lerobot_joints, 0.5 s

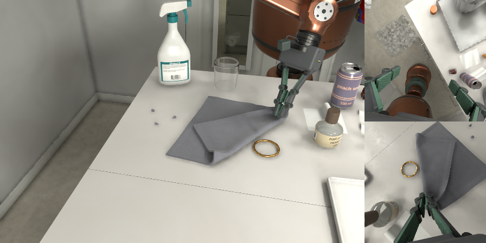R joints 56 102 -72 135 66 -81 130, 435 -532 44, 10 -40 -91, -97 -24 0, 4. L joints 110 42 -76 83 -69 97 -115, 510 -1 273, 0 0 -100, 0 -100 0, 138. Torso joints 406. Camera 970 -1164 571, -70 42 -58, 52 85 -2
{"right_j1.pos": 56.5, "right_j2.pos": 101.6, "right_j3.pos": -71.8, "right_j4.pos": 134.5, "right_j5.pos": 66.2, "right_j6.pos": -81.2, "right_j7.pos": 130.1, "right_grip.pos": 3, "left_j1.pos": 109.9, "left_j2.pos": 41.8, "left_j3.pos": -76.3, "left_j4.pos": 82.6, "left_j5.pos": -68.8, "left_j6.pos": 96.6, "left_j7.pos": -114.6, "left_grip.pos": 100, "t1.pos": 406.4}

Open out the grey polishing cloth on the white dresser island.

{"right_j1.pos": 59.1, "right_j2.pos": 103.5, "right_j3.pos": -69.4, "right_j4.pos": 135.3, "right_j5.pos": 70.6, "right_j6.pos": -83.5, "right_j7.pos": 128.0, "right_grip.pos": 24, "left_j1.pos": 109.9, "left_j2.pos": 41.9, "left_j3.pos": -76.3, "left_j4.pos": 82.7, "left_j5.pos": -68.8, "left_j6.pos": 96.6, "left_j7.pos": -114.6, "left_grip.pos": 100, "t1.pos": 406.4}
